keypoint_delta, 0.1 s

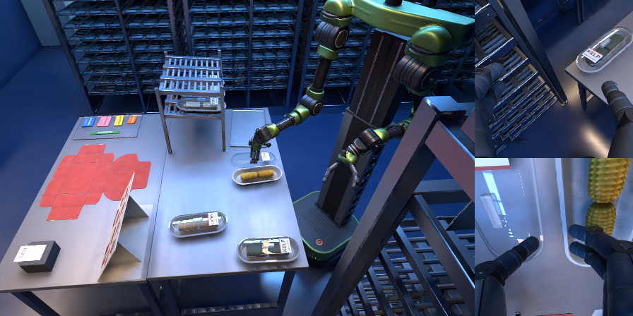R 92 1195 1238, -17 98 -6, 13 -4 -99, 35, tips 0 -26 145, 12 25 147, -12 26 146. L 452 965 847, -37 51 -78, -74 34 57, 116, tips 0 68 146, 12 -66 147, -12 -66 147. Base. Camera 1289, 0 69 72, 100 0 0

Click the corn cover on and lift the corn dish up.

R521504565497499495492499504t500500501i500499500m500499500 L500500500503499498497502503t500499500i500500500m500500500 B500500500
